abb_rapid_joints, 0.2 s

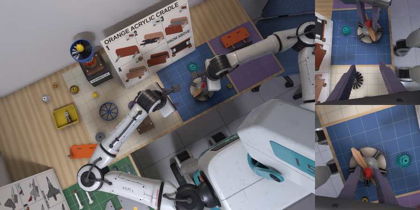R joints 94 28 -102 111 -90 79 -164, 391 -79 99, 0 0 -100, 92 -40 0, 37. L joints 78 53 -71 123 95 -77 -14, 391 106 186, 6 -41 -91, -99 -14 0, 60. Torso joints 373. Base. Camera 228 259 1124, 17 -9 -98, -45 -89 0
T_ROB_R: MoveAbsJ [94.0,28.0,-101.8,110.7,-90.1,79.4,-164.1], vmax, fine, tool0;
T_ROB_R: g_MoveTo 36.6;
T_ROB_L: MoveAbsJ [77.8,53.3,-71.0,122.8,94.6,-77.5,-13.8], vmax, fine, tool0;
T_ROB_L: g_MoveTo 59.7;
Set_torso [372.6];
Set_base [0.0,0.0,0.0];

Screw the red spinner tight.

T_ROB_R: MoveAbsJ [94.0,28.0,-101.8,110.8,-90.1,79.4,-164.0], vmax, fine, tool0;
T_ROB_R: g_MoveTo 0.0;
Set_base [-0.2,0.0,0.0];
